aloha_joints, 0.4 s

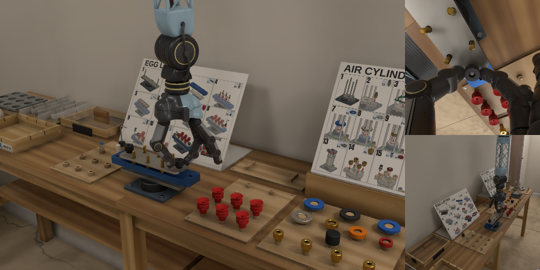R joints 8 72 -1 106 18 3 10, 602 -90 895, -1 0 -100, 80 -60 0, 20, tips 0 -23 176, 30 99 175, 0 20 178, -30 95 177. Torso joints 874. Base. Camera -279 -722 1381, 79 50 -36, 53 -85 -1
[0.147, 1.249, -0.019, 1.848, 0.309, 0.052, 0.176, 0.13, 0.000, -0.023, 0.176, 0.030, 0.099, 0.175, 0.000, 0.020, 0.178, -0.030, 0.095, 0.177, 0.874, 0.000, 0.000, 0.000]

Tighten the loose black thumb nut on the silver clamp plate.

[0.145, 1.249, -0.019, 1.847, 0.313, 0.053, 0.182, 0.15, 0.000, -0.024, 0.176, 0.030, 0.100, 0.174, 0.000, 0.021, 0.178, -0.030, 0.094, 0.177, 0.874, 0.000, 0.000, 0.000]
